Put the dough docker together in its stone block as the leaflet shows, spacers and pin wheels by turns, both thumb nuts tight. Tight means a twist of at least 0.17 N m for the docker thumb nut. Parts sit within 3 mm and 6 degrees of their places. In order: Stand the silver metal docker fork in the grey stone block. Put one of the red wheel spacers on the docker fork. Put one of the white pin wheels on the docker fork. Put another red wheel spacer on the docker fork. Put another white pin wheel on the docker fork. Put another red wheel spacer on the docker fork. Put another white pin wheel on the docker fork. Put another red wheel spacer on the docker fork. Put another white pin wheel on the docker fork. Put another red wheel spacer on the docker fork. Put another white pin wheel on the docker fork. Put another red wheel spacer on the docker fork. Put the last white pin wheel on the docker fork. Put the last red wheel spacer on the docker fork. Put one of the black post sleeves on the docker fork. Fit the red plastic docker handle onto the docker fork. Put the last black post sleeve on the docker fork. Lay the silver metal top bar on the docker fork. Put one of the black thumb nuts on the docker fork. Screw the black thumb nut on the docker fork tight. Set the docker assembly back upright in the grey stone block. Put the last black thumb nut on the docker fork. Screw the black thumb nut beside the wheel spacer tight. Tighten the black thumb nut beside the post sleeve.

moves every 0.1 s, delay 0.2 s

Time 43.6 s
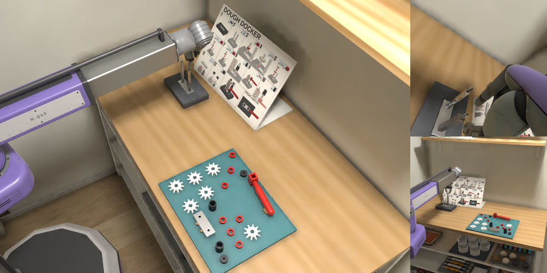C552 R481753531500600500473500596012t515526622i515569623m506536587r492531578l482532570e471705493

R511500461500517500500t500499500
R512502459500517500500
R511505456500517499500
R511508454500517499500
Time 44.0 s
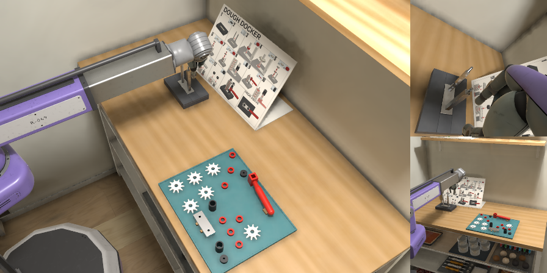C552 R486753518500600500493500600016t515523622i515572623m506536587r492531578l482532570e469705481

R511510453499517500500
R511512453499516500500
R511513452500516500500
R511513453500516500500
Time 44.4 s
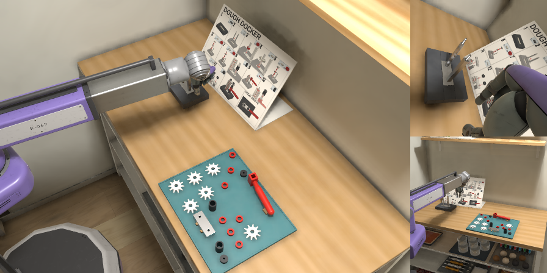C552 R491757499500600500517500598016t515523622i515572623m506536587r492531578l482532570e467708464

R512514454499516500500
R512514454499516499500
R512514453499516499500
R511512452500516500500
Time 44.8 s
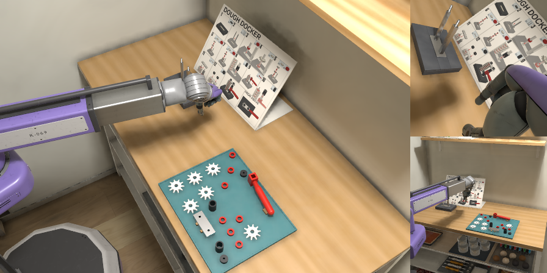C552 R496763481499600500539500592016t515523622i515572623m506536587r492531578l482532570e465713448

R512512453500516500500
R512512453499516500500
R511512453499516499500
R511513454499516499500
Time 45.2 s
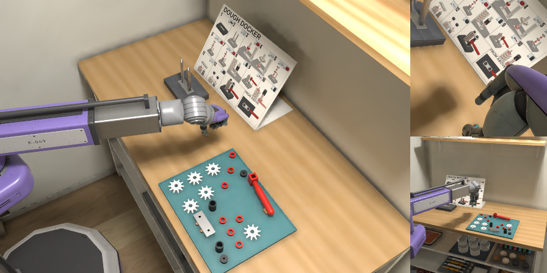C552 R502769461499600500559500581016t515523622i515572623m506536587r492531578l482532570e464718434

R511514454499516500500
R512514454499516500500
R511512460499514500500
R508511468500510500500
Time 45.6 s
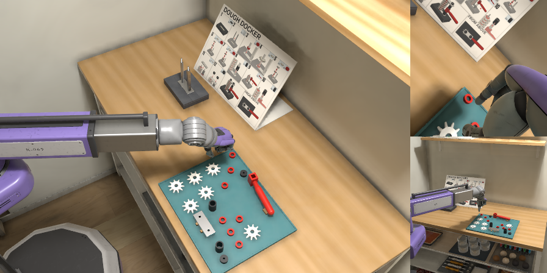C552 R507774442499600500575501566016t515523622i515572623m506536587r492531578l482532570e464722421

R506512476500507499500
R504513482499505499500
R504514486499504500500
R504514487499503500500
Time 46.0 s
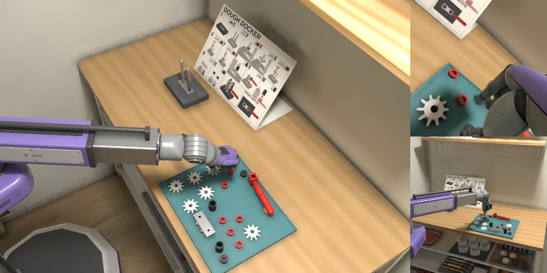C552 R511780430500600500584500555016t515523622i515572623m506536587r492531578l482532570e465727412

R504514488500502500500
R503511489500502500500
R501507493
hold
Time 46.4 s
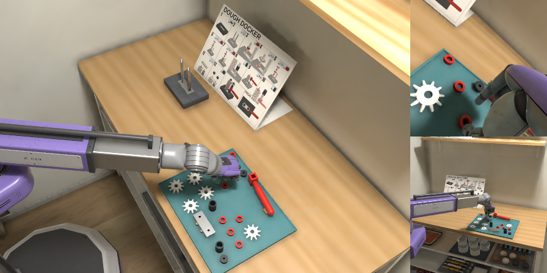C552 R513786425499600500586500551016t515523622i515572623m506536587r492531578l482532570e466732408

hold
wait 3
R499499501
hold
R500499501
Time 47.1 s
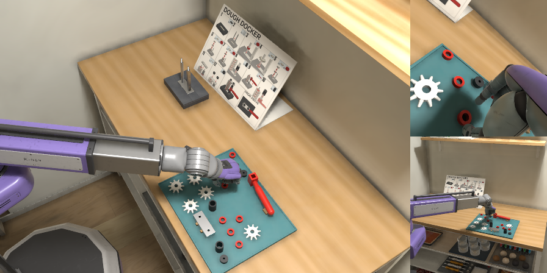C552 R513787424499600500586501551016t515523622i515572623m506536587r492531578l482532570e466733407

hold
hold
hold
R499504500
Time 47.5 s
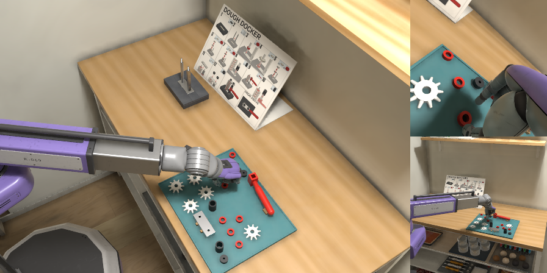C552 R513787424499600500586501551016t515523622i515572623m506536587r492531578l482532570e466733407

R499508500
R499510499
R499509499
R499508500
R500508500
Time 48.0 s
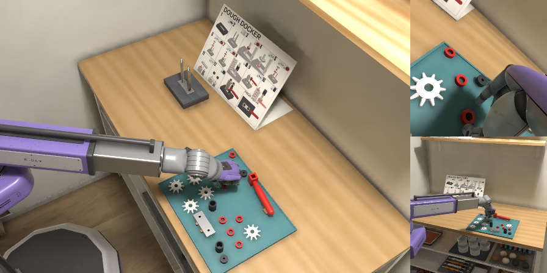C552 R513790424499600500586501551016t515523622i515572623m506536587r492531578l482532570e466736407

R500505500
hold
hold
Rt500504500i500498500
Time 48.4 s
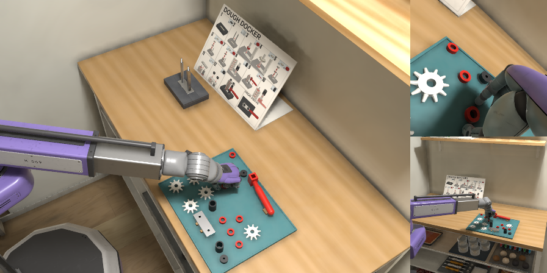C552 R513793424499600500586501551016t515523622i515572623m506536587r492531578l482532570e466738407

Rt500505500i500497500
Rt500506500i500496500
Rt500505500i500496500
Rt500505500i500496500
Rt500505500i500495500
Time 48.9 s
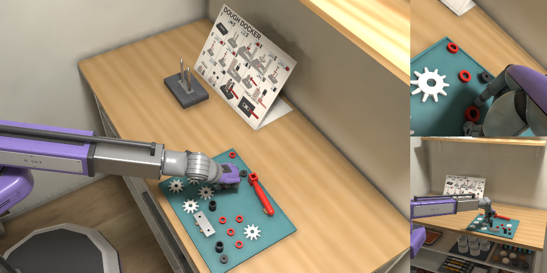C552 R513793424499600500586501551010t515527622i515569623m506536587r492531578l482532570e466738407

Rt500505499i500495499
Rt500505499i500495499
Rt500504499i500497500
Rt501508497i501493499m500499496r500499497l501500498
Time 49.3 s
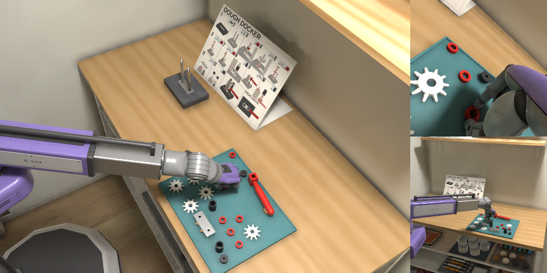C552 R513793424499600500586501551004t515531622i515564622m506536587r492531578l482532570e466738407

Rm500498496r500499496l501499496
Rt501508498i501492499m500498496r500499496l502499496
Rm500498496r500499496l501499496
Rm501498496r500499496l501499496
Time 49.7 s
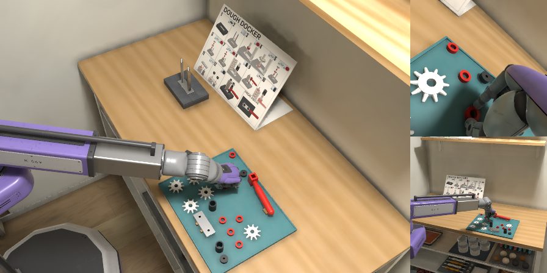C552 R513793424499600500586501551002t515532622i516563622m506535583r492530576l483532567e466738407

Rm501499496r500499496l501499496
Rm500499496r500499496l501500497
R499497500m500499496r500499496
R499494500
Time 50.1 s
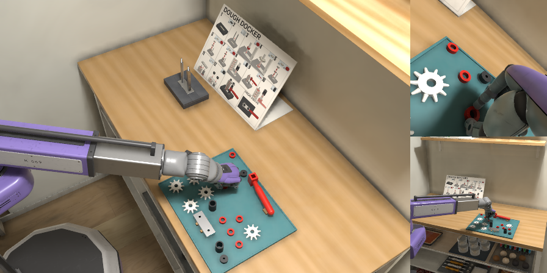C552 R513793424499600500586501551001t515532622i516563622m507533579r492529571l484530562e466738407

R499492500t501509497m500500497r500500496l500500498
R499492500
R499492500
R499492499
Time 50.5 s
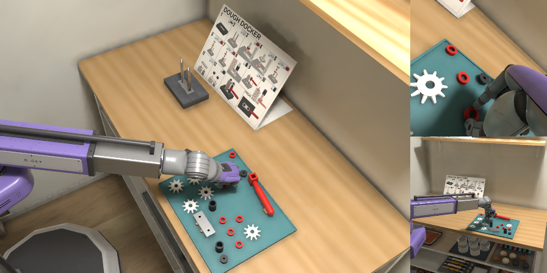C552 R513791424499600500586501551001t515531622i516562622m507533575r492529568l483531559e466737407

R499491499m500500499r500501498
R500491500t501508498i501493498
Rt500505500i501495499m500500499r500501498
Rt499494502i500499500m499504514r499502511l499502512
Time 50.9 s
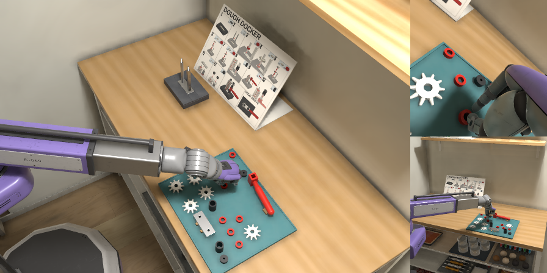C552 R513788424499600500586501551000t516539620i517557621m507533573r492529567l483531559e466734407

R499499500t499497502i500499500r499502512
Rt499501502i500498500m500503511
Rt500503501
Rt500501500i500501500
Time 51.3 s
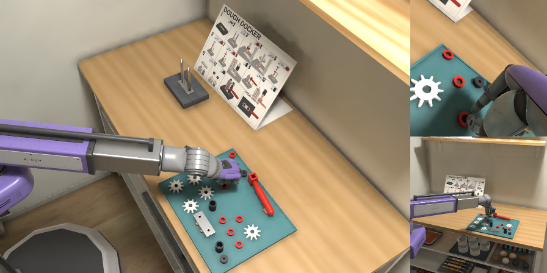C552 R513787424499600500586501551000t515537621i517554621m506536585r492531577l482532569e466733407

Rt499490502i498514502
Rt500477503i498533502
Rt499463502i499543499
Rt500461498i500531497
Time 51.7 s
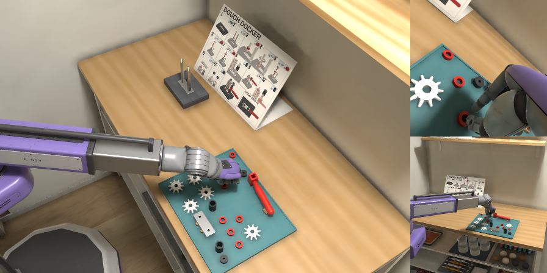C552 R513787424499600500586501551000t515534623i516561622m506536587r491531579l482532570e466733407

hold
Ri500509498
hold
hold
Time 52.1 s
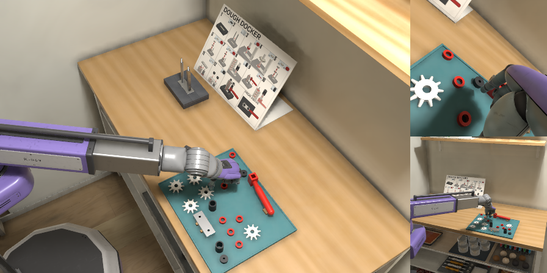C552 R513787424499600500586501551059t515493623i515598620m507536587r491531579l482532570e466733407

Rt500503500i500497501
Rt500507500i500493502
Rt500509500i500491503
Rt500510500i500490502
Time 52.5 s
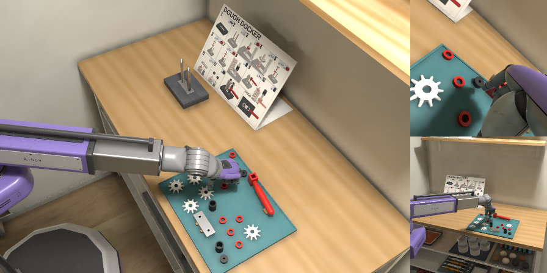C552 R513787424499600500586501551061t515492622i515601619m507536587r491531579l482532570e466733407

Rt500509497i499491497
Rt500510490i499491491
Rt500509487i500491486
Rt501508488i502490487
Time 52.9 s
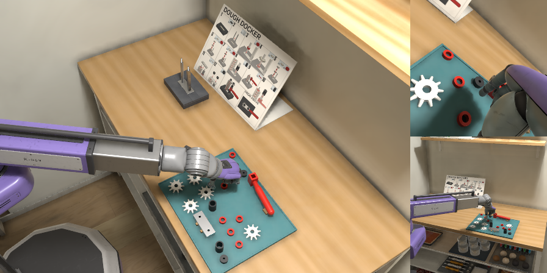C552 R513787424499600500586501551042t515505621i515588620m507536587r491531579l482532570e466733407

Rt501509492i502490492
Rt501510494i501496496
Rt501505498i501498499
Rt501504498i501497500
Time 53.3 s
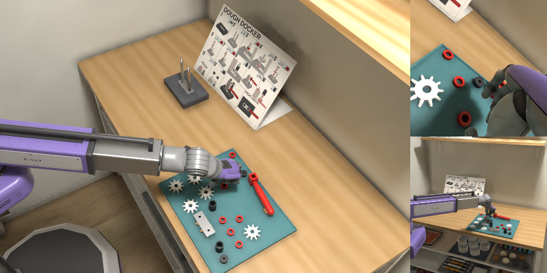C552 R513787424499600500586501551024t516517607i516576606m507536587r491531579l482532570e466733407

Rt500501500i500497499m500500499r500500499
Rt500504499i500495498m500498496r500499496l501499497
Rt500502499i500499500m499500500r500500499l500500501
Ri500498500m499500500r500500499l500500501
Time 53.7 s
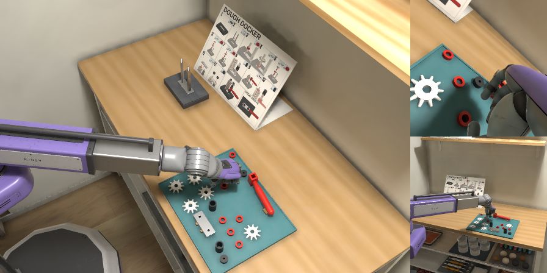C552 R513787424499600500586501551018t517522605i517573605m507536586r491531578l482532570e466733407

Ri500501501m500501502r500500501
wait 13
R499500500500506499500
R499501499500512499500
R499501500500516500500
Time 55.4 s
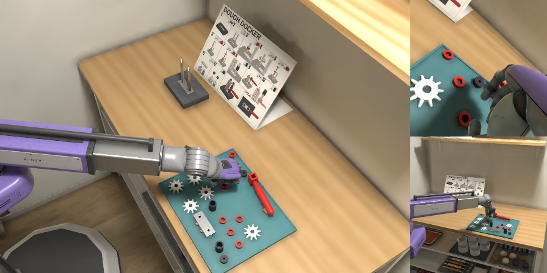C552 R513787424499600500586501551015t517524604i517573605m506536586r491531578l482532570e466733407

R500501500500517500500
R500501499500517500500
R500501499499517500500
R499501499499516500500
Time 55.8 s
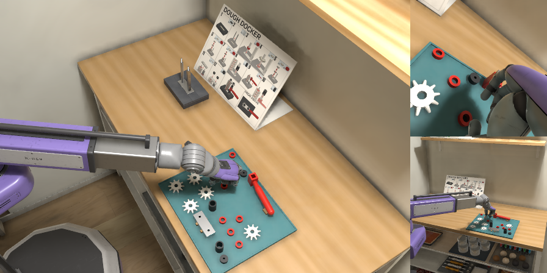C552 R513788424500600500595500532015t517524604i517573605m506536586r491531578l482532570e463734411

R499501500499517500500
R499501500500517499500
R499501500500517499500
R499501499500517500500
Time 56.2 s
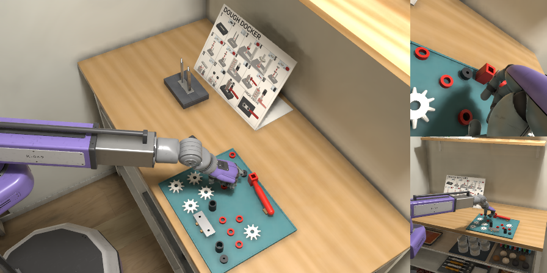C552 R513788423499600500600501509015t517524604i517573605m506536586r491531578l482532570e461735416

R499502500500517500500
R499504501499517500500
R499507500499516500500
R499509500500515500500
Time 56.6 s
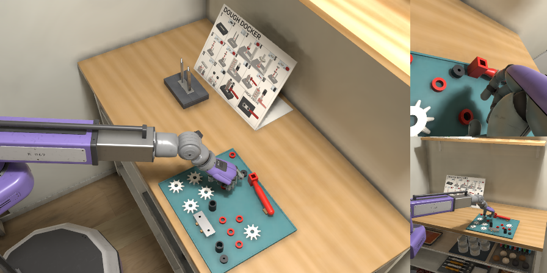C552 R513789423500600501599500485015t517524604i517573605m506536586r491531578l482532570e460735421

R499510500500514500500
R499507500499509500500
hold
R500499500500500500500
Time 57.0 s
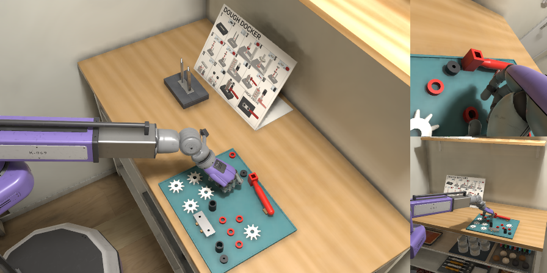C552 R513793423500600500593500464015t517524604i517573605m506536586r491531578l482532570e460738426

hold
hold
R499502500
R499505500
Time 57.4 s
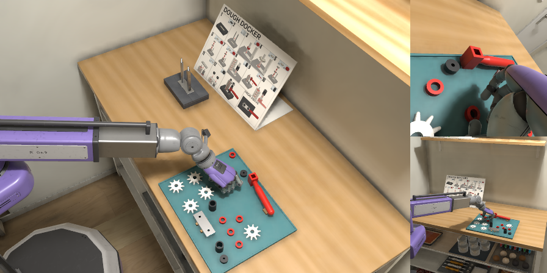C552 R513794423500600500592500461015t517524604i517573605m506536586r491531578l482532570e461739427

R500506500
R500506500
R500506500
R499506500
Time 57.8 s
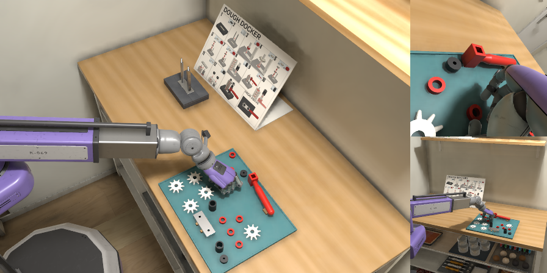C552 R513795423500600500592500462015t517524604i517573605m506536586r491531578l482532570e461741427

hold
R499501499
hold
hold
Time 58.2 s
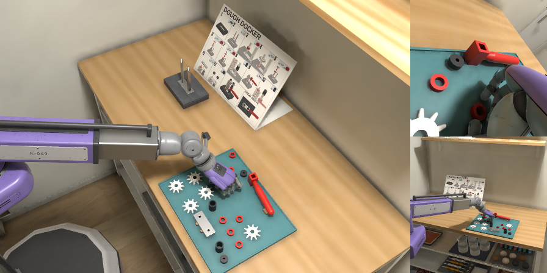C552 R513797423500600500592500462015t517524604i517573605m506536586r491531578l482532570e461742427

Ri499500501
Rt501503500i500497501
Rt501504500i500496500
Rt500504500i500496500
Rt500503500i500496500
Rt500502500i500496500
Rt500502500i500496500
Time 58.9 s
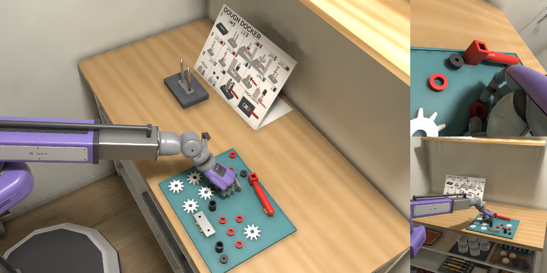C552 R513797423500600500592500462010t517527604i517569605m506536586r491531578l482532570e461742427

Rt500502500i500496500
Rt500503500i500496500
Rt500503500i500496500
Rt500500499i500499500
Rt501502499i501497499m500499497r500499496l501500498
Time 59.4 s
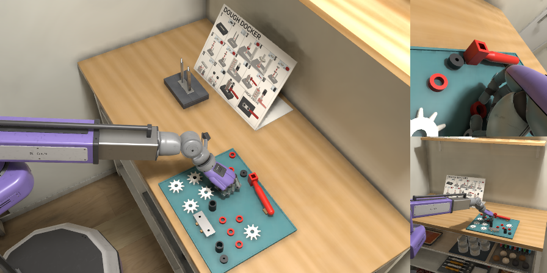C552 R513797423500600500592500462004t517531604i518564605m506536586r491531578l482532570e461742427

Rt501502498m500498496l502499496
Rt500504499i500496499m500498496r500499496
Ri500496499m500498496r500499496l502499496
Rm500498496r500499496l501499496
Rm500499496r500499496
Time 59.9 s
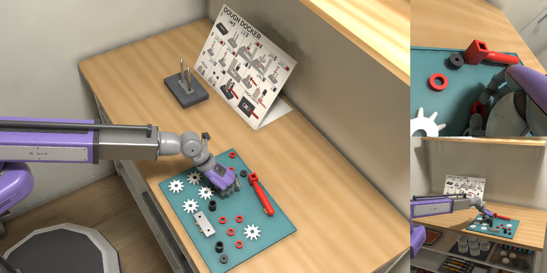C552 R513798423500600500592500462003t518531604i518563604m506534582r492530575l483531566e461742427

Rm500499496r500499496l501500497
Rm500499496r500499496
R499497500
R499494500m500500497r500500496l500501499
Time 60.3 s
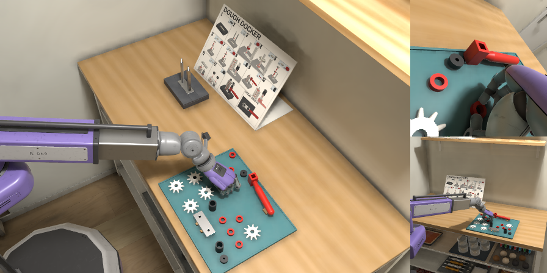C552 R513797423500600500592500462002t518531604i518563604m507533578r492529570l484530561e461742427

R500492499
R500492499
R500492500t500503498m500500498r500500497
R499491501
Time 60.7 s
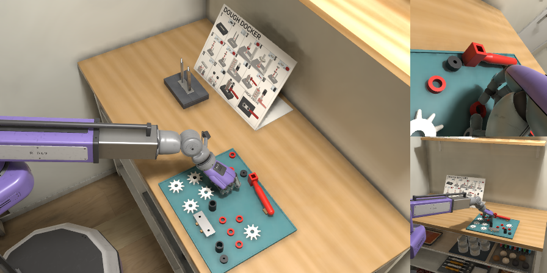C552 R513795423500600500592500462001t518531604i518563605m507532574r492529567l483531559e461741427

R499491501
R500492500
R500495500
hold
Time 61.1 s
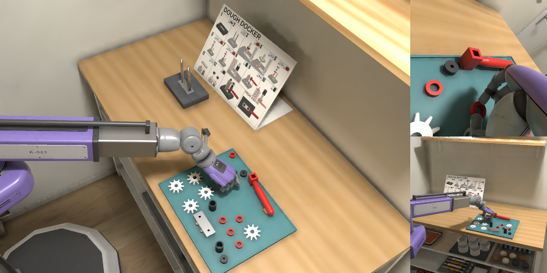C552 R513792423500600500592500462001t518531604i518563605m507532573r492529566l483531559e461738427

hold
R498492504500498500500
R496483510500495500500
R494473517500492500500
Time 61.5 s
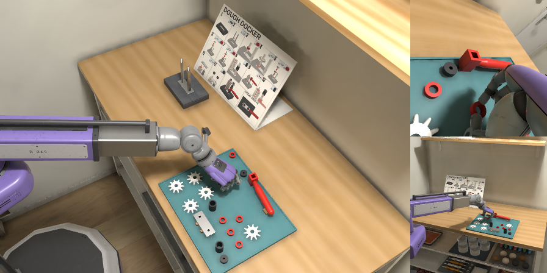C552 R513791423500600500592500462001t518531604i518564605m507532573r492529566l483531559e461737427

R492467523500489500500
R489471532500488500500
R487479540500489500500
R486484545500489500500
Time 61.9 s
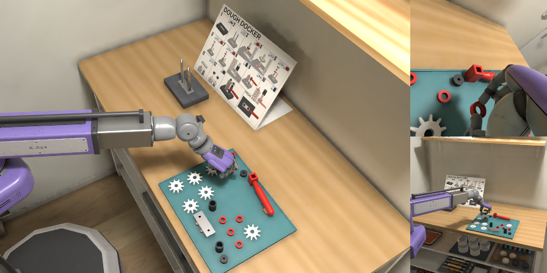C552 R510780431500600500596500473001t518531604i518563605m507532573r492529566l483531559e458729430

R487486546501489500500
R487488546501489501500
R487489547501489501500
R487488547501490500500
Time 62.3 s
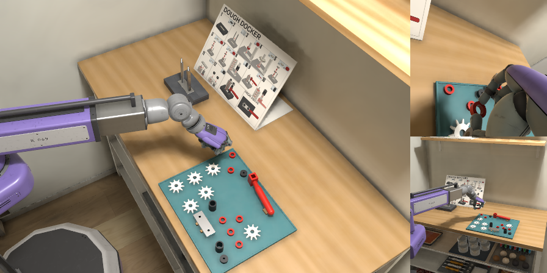C552 R504774449500600499599500489001t518531604i518563605m507532573r492529566l483531559e452723441

R487487547500490500500
R486487547500490500500
R486486548501489500500
R486486548501489500500
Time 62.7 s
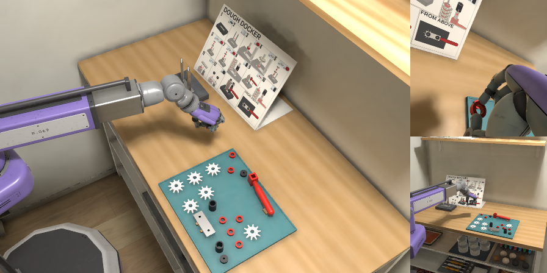C552 R499770468500600499600500503001t518531604i518563605m507532573r492529566l483531559e448719454

R486486547501489500500
R485486547501489500500i501495498r500501498l501500500
R486486547501490500500
R486487548501489500500
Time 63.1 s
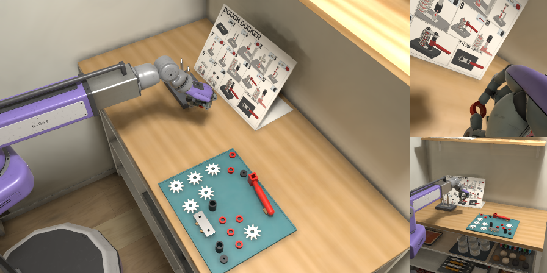C552 R493764488500600499598500518001t518531604i518563605m507532573r492529566l483531559e444715466

R486488547501489501500
R486488546501489501500
R488489545500490500500
R489492540500492500500
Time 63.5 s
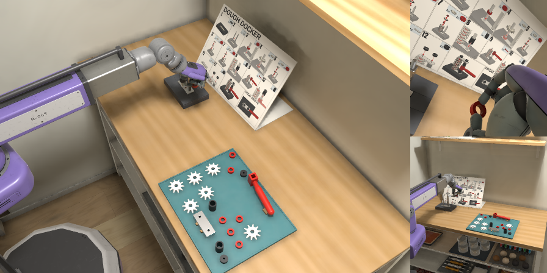C552 R487759507500600499594501533001t518531604i518563605m507532573r492529566l483531558e441711480

R489495535501493500500
R488497530501495501500
R489499527500496501500
R489500527500497501500
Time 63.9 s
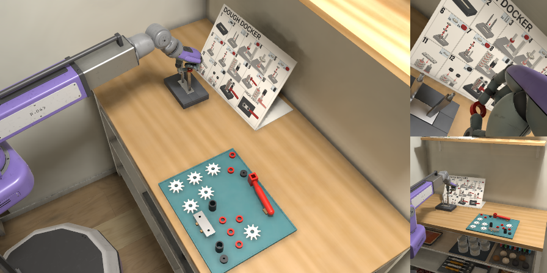C552 R482756524500600499590501543001t518531604i518563605m507532573r492529566l483531558e439708492

R489500526500497501500
R488500527500497501500
R489501526500497501500
R491502522500497501500
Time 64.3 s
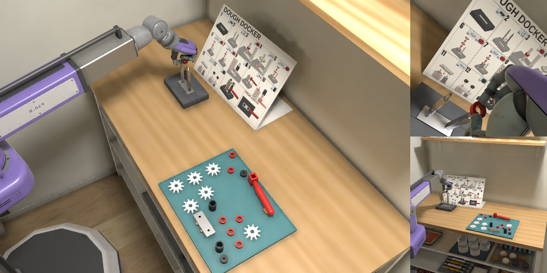C552 R477757535498600498588502547001t518531604i518563605m507532573r492529566l483531558e437708501

R494502515
R496504508
R498505503
R499504500
